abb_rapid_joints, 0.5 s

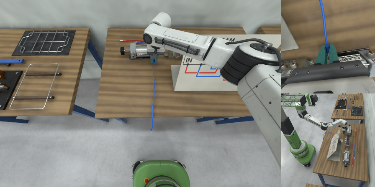R joints 22 70 -96 74 73 -79 54, 929 111 907, -1 0 -100, -1 100 0, 14. Torso joints 539. Base. Head 0 69. Camera 498 195 1434, 36 0 -93, 0 -100 0
MoveAbsJ [21.8,69.8,-96.3,73.7,72.7,-78.9,54.3], vmax, fine, tool0;
g_MoveTo 13.5;
Set_torso [539.4];
Set_base [0.0,0.0,0.0];
Set_head [0.0,68.8];

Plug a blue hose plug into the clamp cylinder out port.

MoveAbsJ [21.9,69.6,-96.4,73.6,72.1,-78.5,54.1], vmax, fine, tool0;
g_MoveTo 0.4;
Set_base [-0.1,0.1,0.0];
